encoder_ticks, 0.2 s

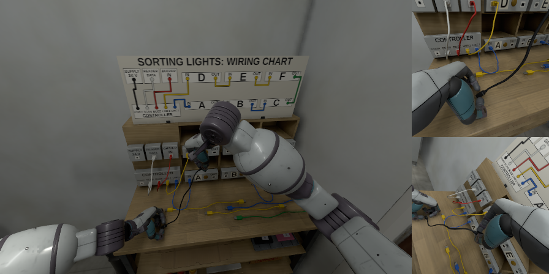R joints 71 24 -47 123 42 -103 23, 608 14 326, 15 -18 -97, 77 64 0, 0, tips 22 44 153, 26 70 155, 9 56 79. L joints 58 67 -81 121 16 -36 101, 558 190 6, 6 -50 -87, -99 -12 0, 10, tips 24 -37 133, 26 -80 135, 9 -54 92. Torso joints 539. Base. Head 0 29. Camera 157 0 694, 88 0 -48, 0 -100 0
2852,2320,1516,3448,2521,871,2307,0,22,44,153,26,70,155,9,56,79,2704,2811,1124,3426,2233,1634,3199,10,24,-37,133,26,-80,135,9,-54,92,539,0,0,2048,2047,2374

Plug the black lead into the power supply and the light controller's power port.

2852,2320,1516,3448,2521,871,2307,0,26,62,147,27,53,149,9,56,79,2705,2811,1124,3427,2235,1633,3198,11,24,-35,133,25,-82,135,9,-54,93,539,0,0,2048,2047,2375
